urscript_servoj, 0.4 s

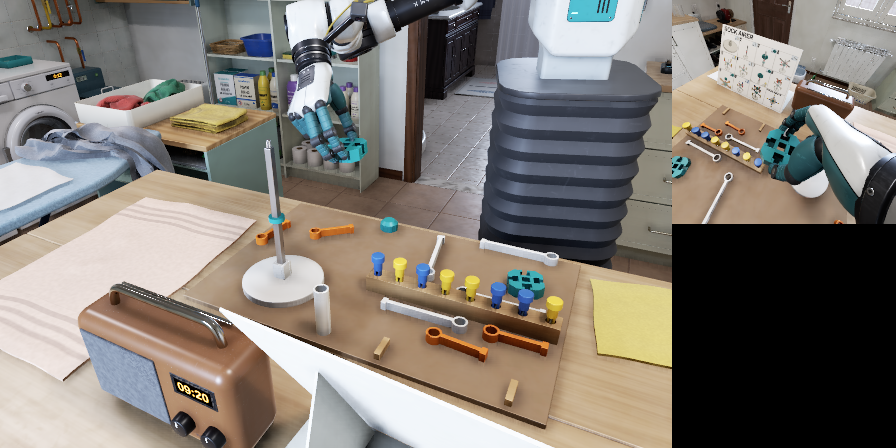R joints 9 67 106 77 -61 33, 489 -412 268, 7 47 -88, 99 -15 -1, 52, tips 15 13 124, 24 80 125, 7 80 125, -10 42 56, -22 42 51. Torso joints 463. Base. Camera 1229 -232 553, -84 -23 -49, -24 97 -4
servoj([0.1646, 1.1721, 1.8475, 1.3432, -1.0610, 0.5697])
rq_move(118)
set_thumb([0.015, 0.013, 0.124])
set_index([0.024, 0.080, 0.125])
set_middle([0.007, 0.080, 0.125])
set_ring([-0.010, 0.042, 0.056])
set_little([-0.022, 0.042, 0.051])
set_torso([0.463])
set_base([0.000, 0.000, 0.0000])

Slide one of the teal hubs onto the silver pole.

servoj([0.6250, 1.0309, 1.4296, 1.3253, -1.4210, 0.2713])
rq_move(157)
set_thumb([0.016, 0.030, 0.122])
set_index([0.023, 0.067, 0.123])
set_middle([0.006, 0.075, 0.125])
set_ring([-0.011, 0.042, 0.057])
set_little([-0.021, 0.041, 0.051])
